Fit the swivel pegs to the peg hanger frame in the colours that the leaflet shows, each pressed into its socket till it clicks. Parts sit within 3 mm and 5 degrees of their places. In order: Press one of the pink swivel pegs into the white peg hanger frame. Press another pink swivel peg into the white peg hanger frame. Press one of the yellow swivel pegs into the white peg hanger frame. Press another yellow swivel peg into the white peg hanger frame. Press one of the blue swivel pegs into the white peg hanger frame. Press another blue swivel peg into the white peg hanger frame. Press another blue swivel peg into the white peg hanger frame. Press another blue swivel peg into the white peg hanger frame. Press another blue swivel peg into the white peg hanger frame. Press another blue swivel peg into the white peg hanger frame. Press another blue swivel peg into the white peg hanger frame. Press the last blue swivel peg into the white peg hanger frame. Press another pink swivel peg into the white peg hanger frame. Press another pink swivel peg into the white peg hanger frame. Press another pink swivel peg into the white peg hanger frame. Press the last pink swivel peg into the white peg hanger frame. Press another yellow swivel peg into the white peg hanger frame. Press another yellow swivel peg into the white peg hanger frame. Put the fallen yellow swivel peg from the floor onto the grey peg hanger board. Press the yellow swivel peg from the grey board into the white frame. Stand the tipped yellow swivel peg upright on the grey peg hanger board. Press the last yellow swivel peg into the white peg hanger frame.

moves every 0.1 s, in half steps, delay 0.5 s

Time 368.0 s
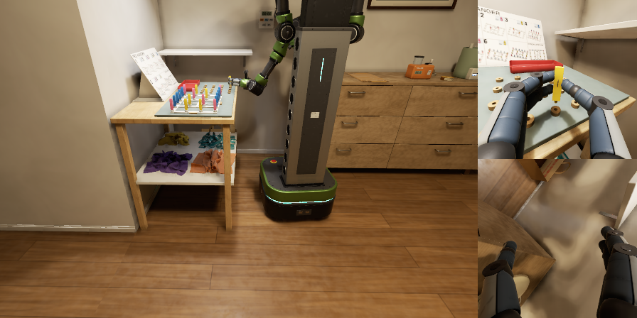C529 R583554728464573558434436539126t500425646i512574647m488574647e660515651 L484587687413494549549500587008t500513645i512489646m488489646e562513649

L500500500
hold
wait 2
L500504500
L500510500
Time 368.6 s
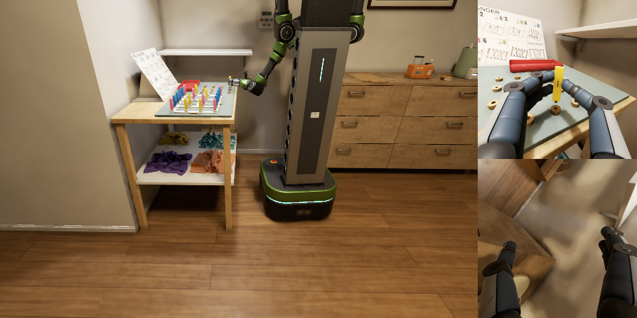C529 R583554728464573558434436539126t500425646i512574647m488574647e660515651 L484587687413494550550500587008t500513645i512489646m488489646e562513649

L500512500
L500514500
L502514499
L502514499
L502514499
